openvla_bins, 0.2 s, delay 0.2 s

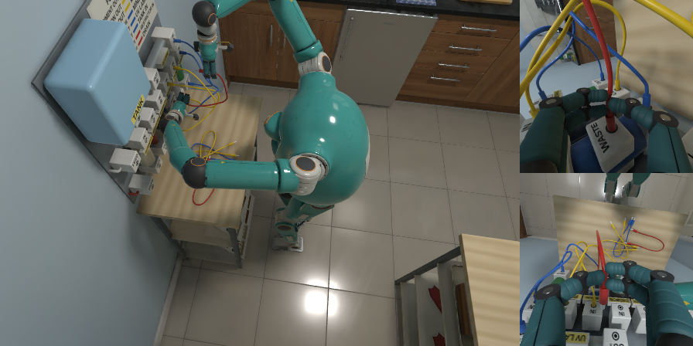R -172 -357 1178, -3 49 87, 2 87 -49, 0, tips 0 -10 131, 12 6 132, -12 5 130. L -315 -298 1383, 5 -55 83, -27 80 54, 0, tips 0 11 130, 12 -6 131, -12 -5 131. Base. Camera 2109, 0 -48 -88

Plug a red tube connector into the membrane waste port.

128 128 128 128 128 128 0 128 128 128 128 128 128 128 128 128 128 128 128 127 130 128 39 128 133 129 128 123 129 128 123 129 128 128 128
